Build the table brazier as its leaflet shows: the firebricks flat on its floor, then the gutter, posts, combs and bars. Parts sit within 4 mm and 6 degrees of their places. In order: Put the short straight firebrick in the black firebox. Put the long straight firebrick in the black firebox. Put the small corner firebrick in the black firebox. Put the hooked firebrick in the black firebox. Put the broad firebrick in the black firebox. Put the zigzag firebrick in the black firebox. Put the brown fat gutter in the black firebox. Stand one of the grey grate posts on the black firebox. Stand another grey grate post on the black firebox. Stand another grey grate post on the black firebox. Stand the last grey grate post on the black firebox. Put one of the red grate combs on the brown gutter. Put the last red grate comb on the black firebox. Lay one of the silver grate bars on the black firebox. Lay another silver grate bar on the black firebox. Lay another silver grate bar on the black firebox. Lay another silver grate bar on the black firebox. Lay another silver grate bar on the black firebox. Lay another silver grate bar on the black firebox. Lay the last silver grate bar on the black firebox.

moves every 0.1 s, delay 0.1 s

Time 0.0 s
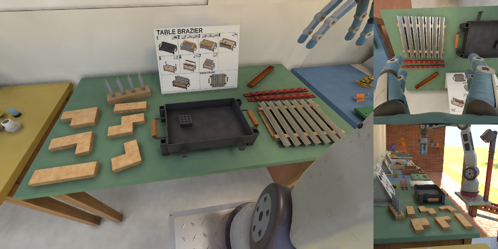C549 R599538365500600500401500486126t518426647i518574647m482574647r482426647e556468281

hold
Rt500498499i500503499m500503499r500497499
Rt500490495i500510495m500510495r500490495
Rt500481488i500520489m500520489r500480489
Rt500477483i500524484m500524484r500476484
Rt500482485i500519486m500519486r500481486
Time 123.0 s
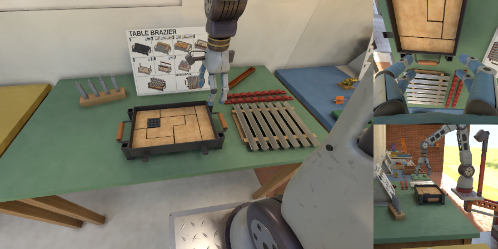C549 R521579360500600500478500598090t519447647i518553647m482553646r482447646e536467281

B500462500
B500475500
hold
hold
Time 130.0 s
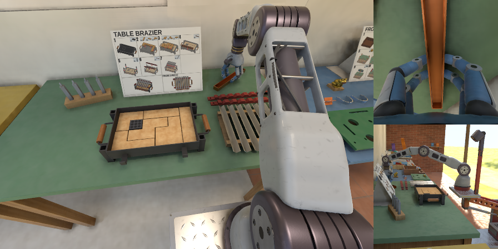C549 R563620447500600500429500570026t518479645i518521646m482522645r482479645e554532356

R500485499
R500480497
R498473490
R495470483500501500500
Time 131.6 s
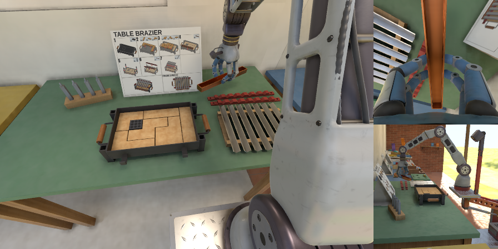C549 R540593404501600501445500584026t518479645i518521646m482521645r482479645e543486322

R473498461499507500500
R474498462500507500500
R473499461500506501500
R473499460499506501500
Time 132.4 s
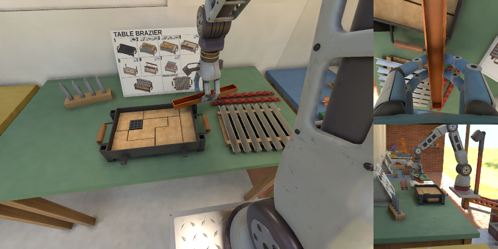C549 R516593370501600501463500593026t518479645i518521646m482521645r482479645e535473298

R473497463499506501500
R473498463499506501500
R472498464500505500500
R472498464500505500500
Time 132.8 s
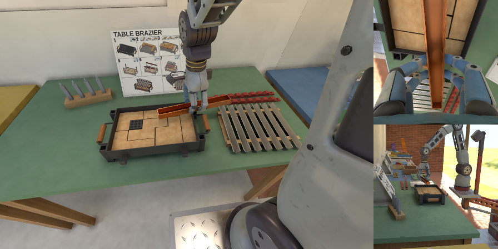C549 R505592354500600500471500596026t518479645i518521646m482521645r482479645e532469288

R473500464499505500500
R472501464499505501500
R471502464500504501500
R471502465500504500500
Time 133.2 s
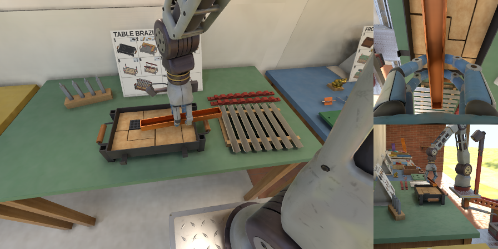C549 R493592339500600500478500598026t518479645i518521646m482521645r482479645e531467280

R471502466499504500500
R472502465499504501500
R473500466500503501500
R474500470500503501500
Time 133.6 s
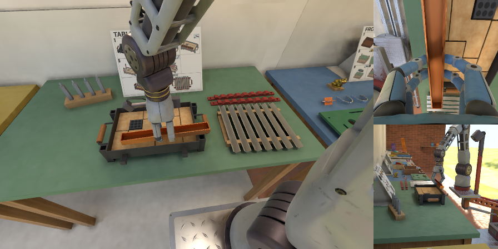C549 R481593324501600500484500599026t518479645i518521646m482521645r482479645e529467274

R480505479
R487511488499501500500
R492512495499501500500
R495508498
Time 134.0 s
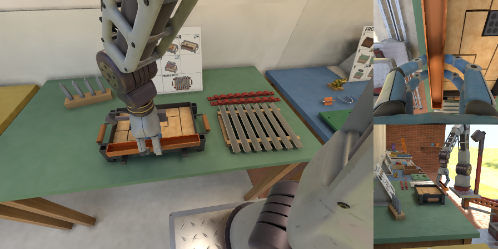C549 R473596316501600500486500599026t518479645i518521646m482521645r482479645e526467273

R498504499
hold
hold
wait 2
R500500499
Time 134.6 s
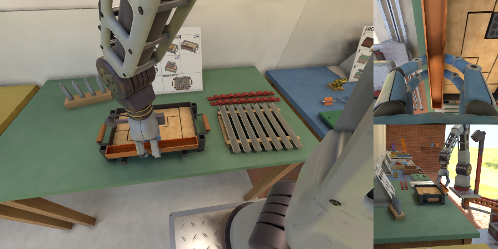C549 R472598316500600500487500599026t518479645i518521646m482521645r482479645e524468274

R500502498
R500504498
R500505498
R500505499
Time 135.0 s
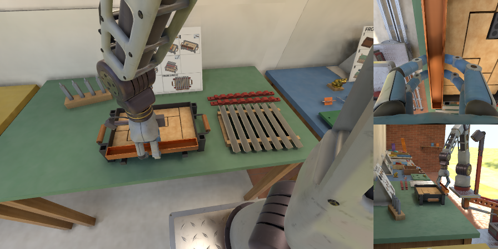C549 R472599315500600500487500599026t518479645i518521646m482521645r482479645e523468274

R500505499
R500505499
R500503499
R500499500
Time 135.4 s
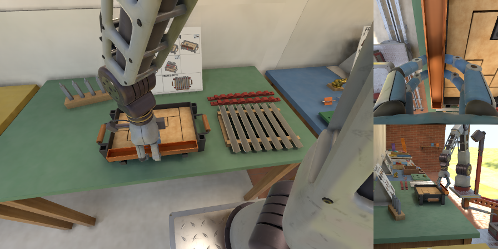C549 R472601315500600500487500599026t518479645i518521645m482521645r482479645e522468275

hold
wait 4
R500499501
R500499502
hold
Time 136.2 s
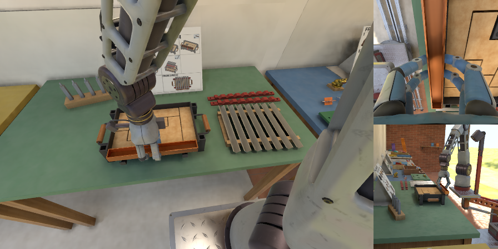C549 R472601315500600500487500599026t518479645i518521645m482521645r482479645e522468275

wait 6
R500500500
hold
hold
hold
R500500500t500513495i500480492m500480492r500519493
Rt500499500i500499500m500499500r500501500
Ri500501500m500501500r500499500
hold
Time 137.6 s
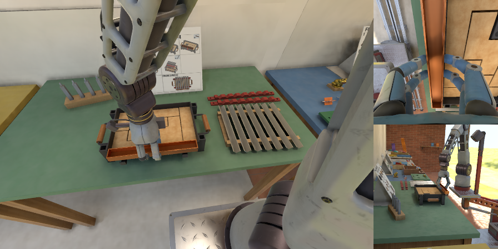C549 R472601315500600500487500599029t518477646i518522646m482522646r482477646e522468276

Rt500501500
Rt500500499i500500499m500500499r500500499
R500500500t500495500i500505500m500505500r500496500
Rt500492501i500508501m500508501r500492501
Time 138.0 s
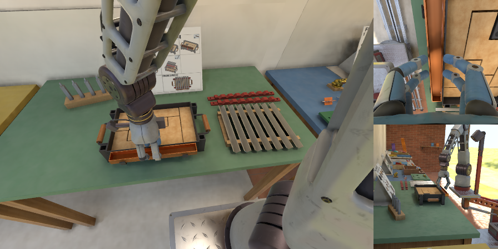C549 R472601315500600500487500599030t518477645i518523645m482523645r482477645e522468276

Rt500493501i500507501m500507501r500492501
hold
Rt500498500i500502500m500502500
hold
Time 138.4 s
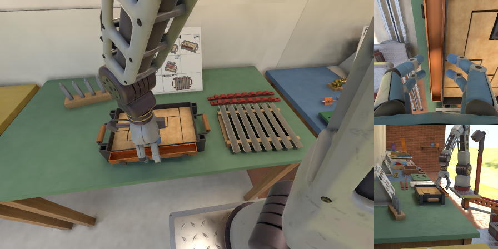C549 R472601315500600500487500599046t518469646i518531646m482531646r482469646e522468276

Ri500501500m500501500
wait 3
R501495500
R501489501t500499500i500501500m500501500r500499500
R500482506500499500500
R499478514500497500500t500498500i500502500m500502500r500498500
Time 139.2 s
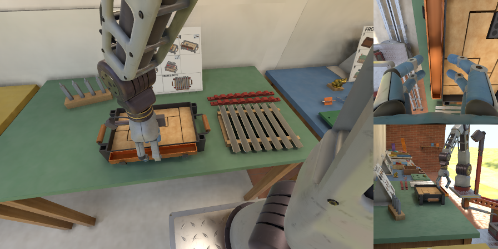C549 R473598316500600500487500599048t518468646i518532646m482532646r482468646e523468274

R498478528500495500500
R498480539500493500500t500498500i500502500m500502500r500498500
R499480544500492500500t500498500i500502500m500502500r500498500
R500478545500492500500i500502500m500502500r500498500
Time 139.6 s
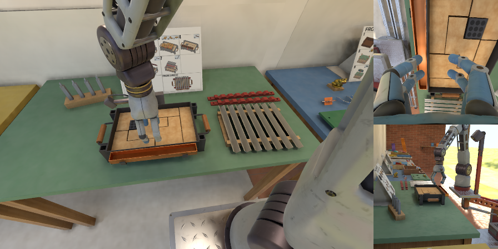C549 R472589328500600499478500598051t518466646i518534646m482534646r482467646e525468276

R499479547501492499500t500498500i500503500m500503500r500497500
R498481547501492499500
R498483540501492500500t500498500i500503500m500503500r500497500
R499486532500494500500
